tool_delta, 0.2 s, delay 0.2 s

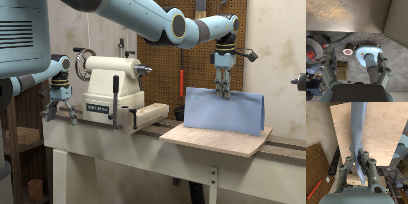R 241 244 1206, 5 100 9, -51 10 -86, 2. L -351 388 1362, 0 100 0, 86 0 -51, 104. Camera 1297, 0 22 98, 100 0 0

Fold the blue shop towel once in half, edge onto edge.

R500534510499500501498 L500500500
